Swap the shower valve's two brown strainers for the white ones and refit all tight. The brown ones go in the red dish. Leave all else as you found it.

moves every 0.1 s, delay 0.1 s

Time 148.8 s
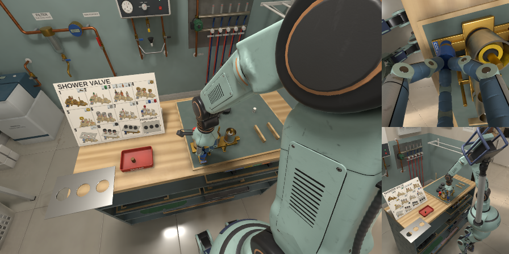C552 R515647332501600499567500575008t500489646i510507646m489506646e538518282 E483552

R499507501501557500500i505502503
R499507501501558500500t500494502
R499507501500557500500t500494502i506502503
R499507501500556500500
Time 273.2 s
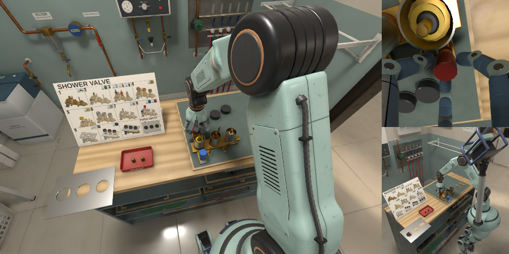C552 R508651361500600499415501553035t500475646i522513646m478513646e532531302 E483552

R500495500i502501500
R499486500
R499482500t500499500
R499486499
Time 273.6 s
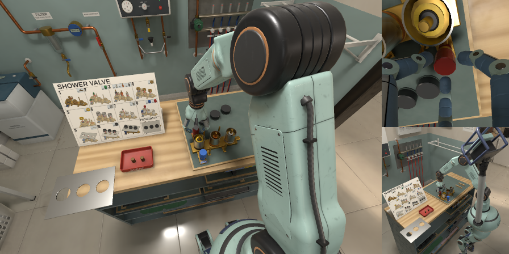C552 R508648361500600499415500553039t500473646i524514646m476514646e532530301 E483552

R499492500500490500500t500511500i490494500m510494500
R499497500500473500500
R500499500500461500500t500511500i489494500m510494500
R500500500500457500500t500503499i494497498m505497498
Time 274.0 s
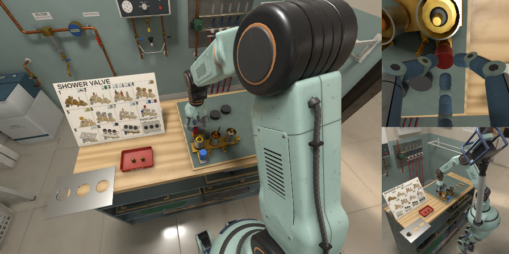C552 R507644361500600500404500528021t500482646i516509647m484509647e533528299 E483552

R500500500500457500500t500514493i481489489m519489489
R500500500500456501500t500504498i494496497m506497497
R500500500499457501500t500514493i483490489m517490489
R500500500500456500500t500497504i505503505m495503505
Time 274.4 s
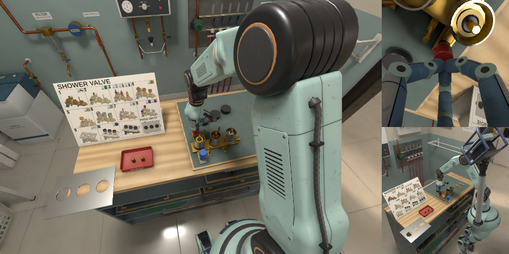C552 R507644361500600500406500465000t500490643i507503643m493503642e533528299 E483552

R500500500500457500500t500503499i493497497m507497497
R500500500500457500500t500496503i505504504m496503504
R500500500500457500500i504503502
R500500500500456501500
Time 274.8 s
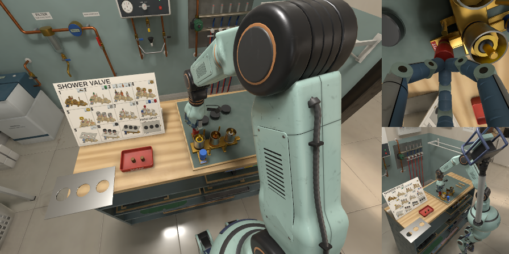C552 R507644361500600499446500416003t500489645i508504645m492504645e533528299 E483552

R500500500500456501500t500499501m498502501
R500500500500457500500
R500502500500466500500
R500506500500484500500
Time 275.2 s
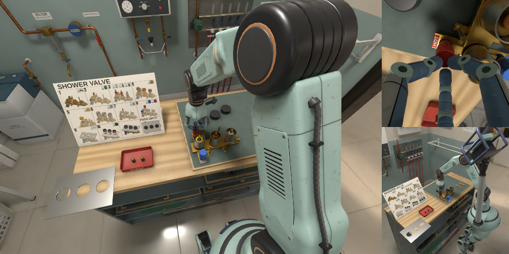C552 R507644361500600499507499400009t500487647i511506646m490506647e533528299 E483552

R500508500
R500508500500500500500
R501508499
hold
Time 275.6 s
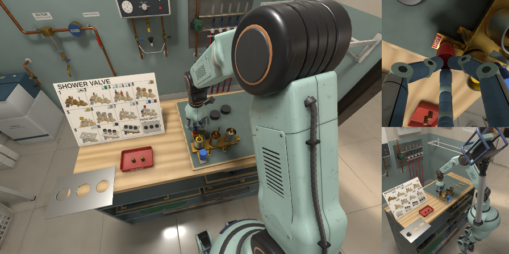C552 R507646362500600500515500401009t500488646i511506646m490507646e532529300 E483552

Rm499499500
hold
Ri500500501m499499501
hold
Rt500499501
R500508500499513500500
R500508500499535500500
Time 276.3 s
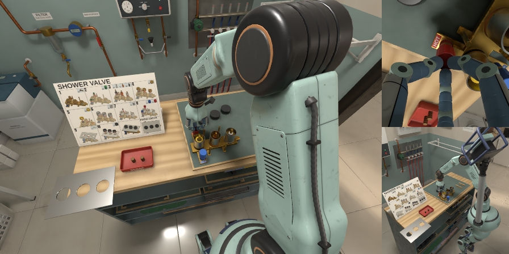C552 R507646362500600500513500401008t500488646i511506646m490506646e532529300 E483552

R500508500499550499500
R500508499499556499500
R501508499499557499500
R501508499499556500500i500501501
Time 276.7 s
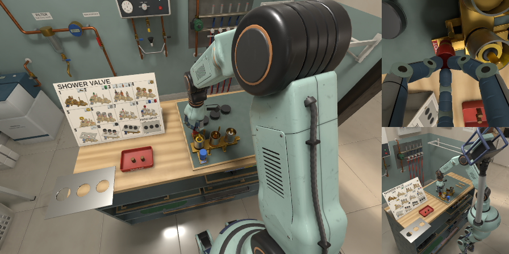C552 R507646362500600500444500417008t500487646i511505646m490506646e532529300 E483552

R500508498499557500500m498500501
R500508498499557499500i501502501
R500508498499557499500
R500508498499557500500
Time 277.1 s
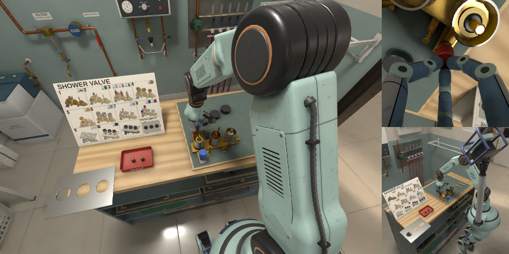C552 R507646362500600500401501485008t500487646i510505646m489506646e532529300 E483552

R500508498499557500500
R499508497499556500500i502503501
R499508497499556500500t500499501m499501501
R499508498499557500500
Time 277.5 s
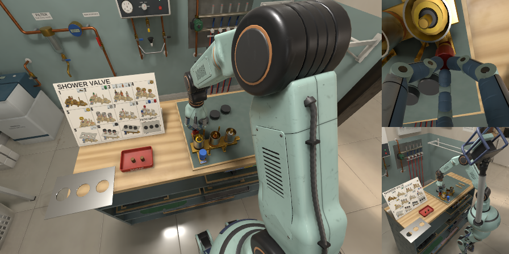C552 R507646362500600500430500571008t500488646i510506646m488506646e532529300 E483552

R499508498499556500500i503503501
R499508498499557500500i503502502
R499508498499557500500i503502502
R498508498499557500500t500497502i503502502
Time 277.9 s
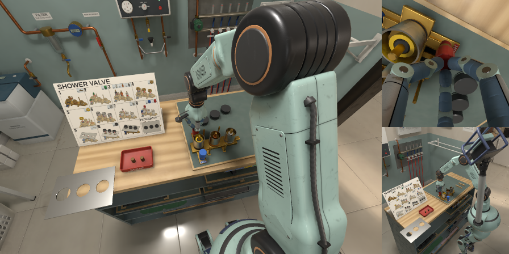C552 R508646362500600500495500600008t500489646i510507646m489507646e532529300 E483552

R498508498499557500500m500499502
R498508499500556500500t500496502
R498508499500557500500i504501502
R498509499500557500500m500498501
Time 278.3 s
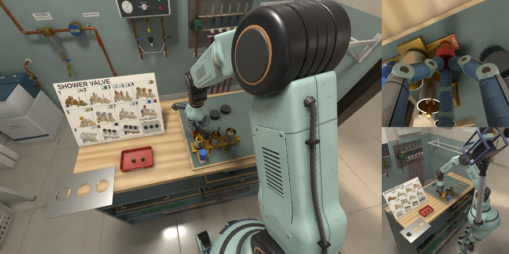C552 R508646362501600500570499571008t500489647i510507647m489507647e532529300 E483552

R498509499500556500500
R498509499500556500500t500496502
R498509500500558500500m499497501
R498509500500557500500t500495501
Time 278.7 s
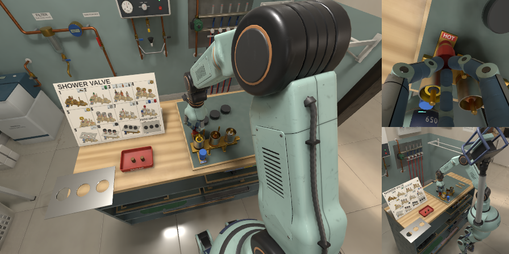C552 R508646362501600500600499497009t500489647i511507647m490508647e532529300 E483552

R498509500500557500500
R499509500500557500500i503501501
R499509500500545500500m497496500
R499509500500523500500m497496501
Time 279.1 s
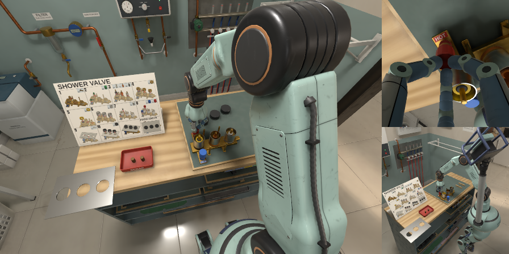C552 R508646362500600500566500425009t500487646i512506647m491507647e532529300 E483552

hold
R499508500t500497502i502501502m496497501
hold
R499504501i501502502
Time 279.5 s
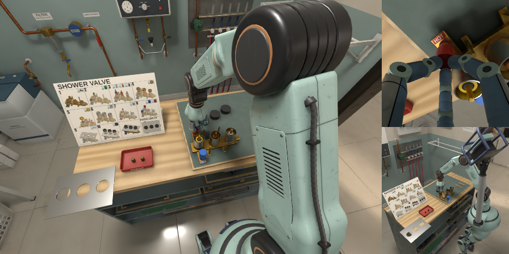C552 R507647362500600500557500418009t500487646i512506646m490505646e532529300 E483552

R499497500t500497502m496499501
R499494500499488500500m497501501
R500495500499466500500t500501500i499500500m501502500
R501498500500451501500t500503499i498499499m502503500
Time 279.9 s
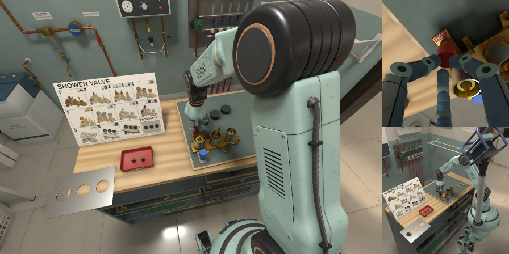C552 R507645361501600499575499434013t500484648i513508648m487504647e533528299 E483552

R500500500500446501500m502502499
R500500500500444500500t500502499i499499499
R500500500500443500500
R500500500500444501500
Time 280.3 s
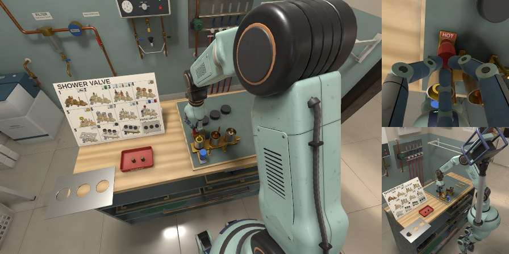C552 R507645361501600500600499500009t500487647i511507647m489506646e533528299 E483552

R500500500499445501500
R500500500499445500500
R500501500500445500500
R500501500500445501500
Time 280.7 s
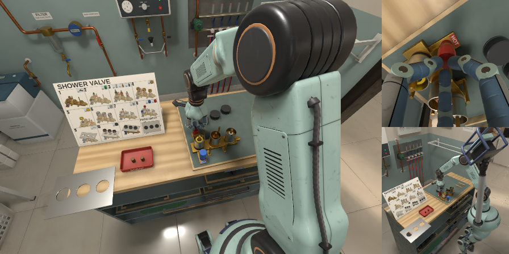C552 R507645361501600499568500573009t500487647i511506647m489506646e533528299 E483552

R500500500500444501500
R500500500500444500500
R500500500500445500500
R500500500499445500500
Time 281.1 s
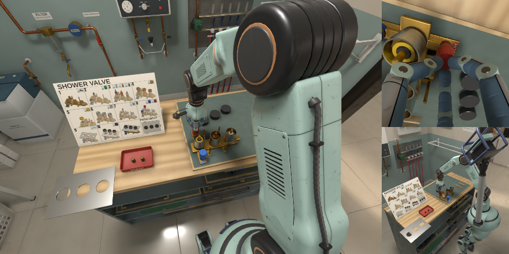C552 R507645361500600500491500600009t500487647i511506647m489506646e533528299 E483552

R500500500499445500500
R500501500500445501500
R500501500500444501500
R500500500500444500500
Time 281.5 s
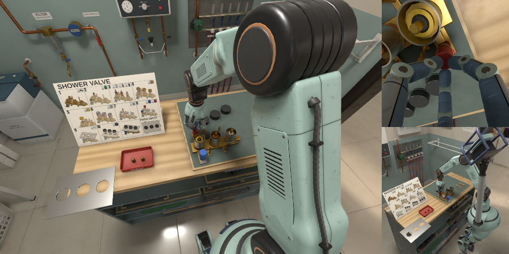C552 R507645361500600500415500552009t500487647i511506647m489506646e533528299 E483552

R500500500500444500500
R500500500500445500500
R500500500499444500500
R500500500499445500500
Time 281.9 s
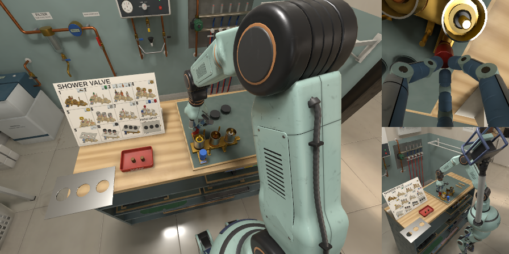C552 R507645361500600500402500481009t500487647i511506647m489506646e533528299 E483552

R500500500500445501500
R500500500500445501500
R500500500500444500500
R500500500500445500500
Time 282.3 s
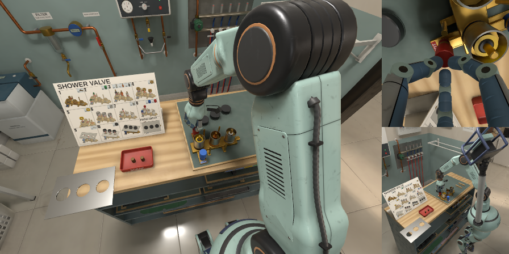C552 R507645361500600499456500410009t500487647i511506647m489506646e533528299 E483552

R500500500500444501500
R500504500500456501500
R500512500500480500500
R500513500500507500500
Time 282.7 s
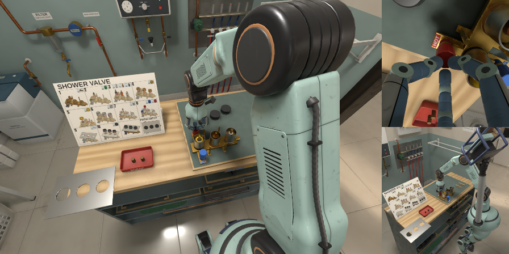C552 R507646361500600500514500401009t500487647i511506647m489506646e533529299 E483552

R500508499500534500500
R501508499499551499500
R500508499499556499500m500500501
R500508498499558500500t500499501
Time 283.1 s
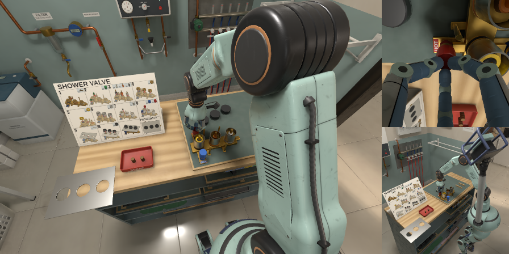C552 R507647362500600500464500407008t500488646i511506646m489506646e532529300 E483552

R500508498499558500500
R500508498499556500500t500499501m500501501
R500508498499557499500
R500508497499557500500
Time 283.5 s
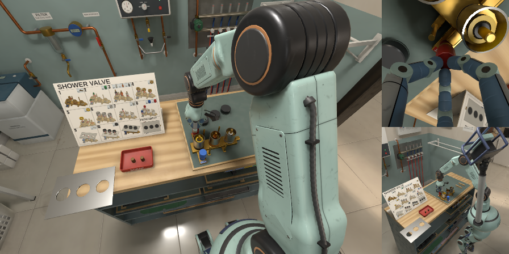C552 R507647362500600501403501475008t500488646i511505646m490505646e532529300 E483552

R500508497499556500500m499502501
R499508497499558500500
R499508497499557500500
R499508497499557500500i501502501m500503501
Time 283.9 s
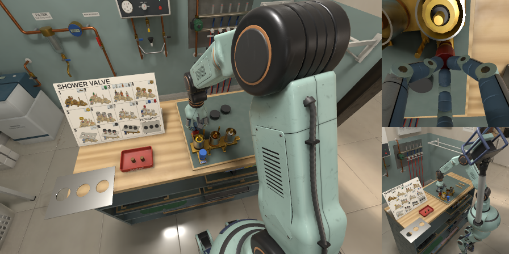C552 R507647362501600501411500546008t500488646i510505646m489505646e532529300 E483552

R499508498499556500500t500498501
R498508498499556500500i502503501
R498508498499556500500
R498508498499557500500t500497502i502503502
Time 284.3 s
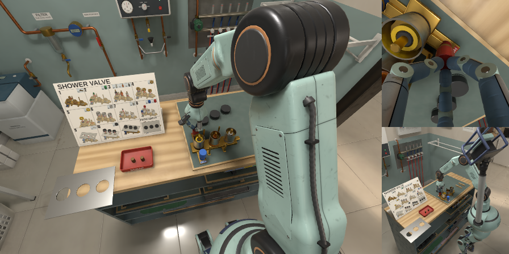C552 R508647362501600500485500599008t500489646i510505646m489507646e532529300 E483552

R499508499500556500500
R499508499500557500500t500496502i503503502
R498508499500557500500m500500502
R499508499500557500500t500495502i503503502
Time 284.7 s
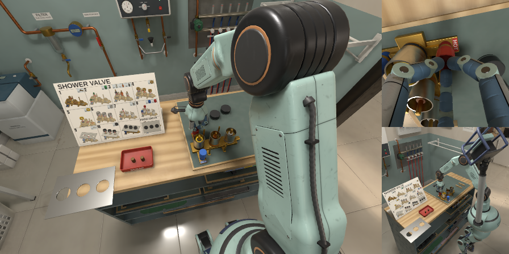C552 R508647362501600500553499585007t500489646i510506646m489508646e532529300 E483552

R499508499500558500500t500494502m500499502
R498508499500557501500i503503502
R498509500500557500500
R499509500500558500500m498498501
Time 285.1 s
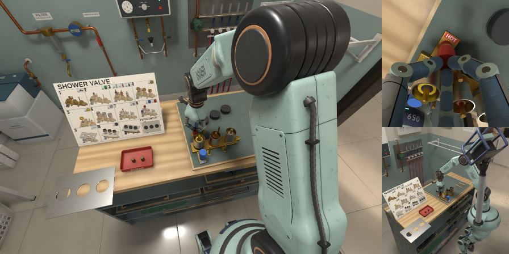C552 R507647362500600500599500517010t500485647i511506647m491508647e532529300 E483552

R499509500500557500500t500502499
R499509500500557500500t500503499i502503502m497498501
R499508500500557500500t500503499m497497502
R499508500500544500500t500502499i502504502m496497501
